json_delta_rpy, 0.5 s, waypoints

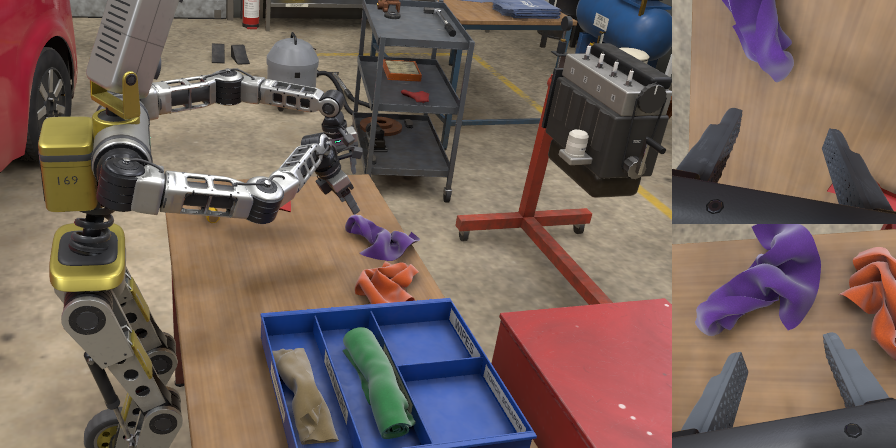R 617 54 170, 51 12 -85, 21 -98 -1, 62. L 630 216 183, 19 1 -98, -98 0 -19, 66. Base. Camera 94 -1705 1130, 24 84 -49, 97 -23 7

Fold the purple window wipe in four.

{"right": {"position": {"x": 0.3, "y": -0.5, "z": -1.0}, "rotation": {"roll": 0.0, "pitch": -0.1, "yaw": 0.0}}, "left": {"position": {"x": 0.9, "y": -0.3, "z": -1.0}, "rotation": {"roll": 0.0, "pitch": 0.1, "yaw": 0.0}}, "base": {"forward": 28.8, "left": 0.0, "turn_left": 0.0}}
